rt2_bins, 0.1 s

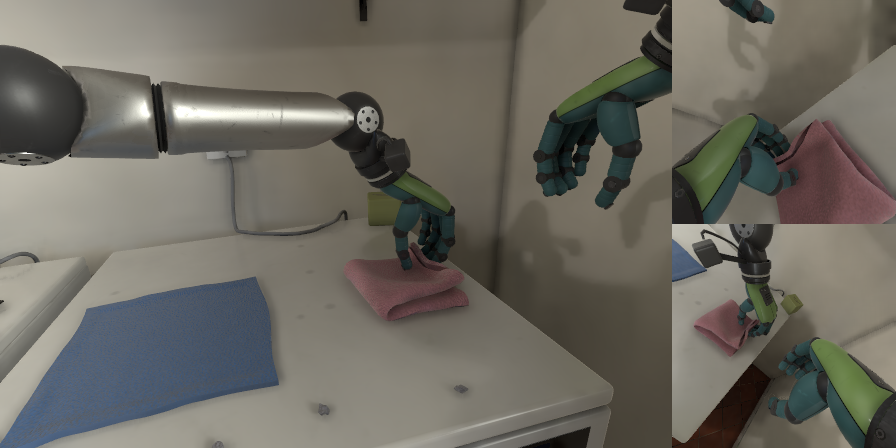R 723 -84 157, 0 1 -100, 56 83 1, 42, tips 15 18 124, 21 76 125, 4 75 125, -13 76 122, -27 78 109. L 723 94 35, -3 7 -100, -74 67 7, 26, tips 15 -24 124, 21 -65 125, 4 -65 125, -12 -64 122, -28 -67 109. Camera 254 -90 269, 77 55 -33, 56 -82 -6

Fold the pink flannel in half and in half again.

0 128 128 128 128 128 128 143 128 128 128 128 128 128 128 128 128 128 128 128 128 128 128 128 128 128 127 127 128 211 128 127 128 128 129 128 128 129 128 128 130 128 128 129 128
